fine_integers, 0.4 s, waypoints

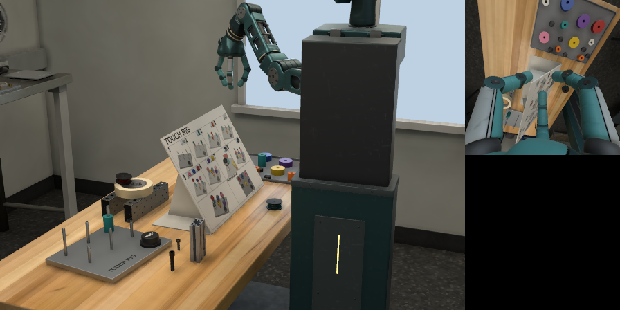R 469 484 329, 0 0 -100, -30 -95 0, 39, tips 0 -28 152, 24 14 152, -24 14 152. Base. Camera -1567 -233 780, 90 32 -31, 33 -94 -1
46923,48442,32881,-31005,4822,-5,3889,0,-2803,15199,2398,1385,15230,-2382,1375,15219,0,0,0

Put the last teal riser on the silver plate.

46741,48401,32984,-30996,4818,-36,3905,0,-2810,15198,2402,1398,15225,-2361,1432,15214,6768,-315,-950
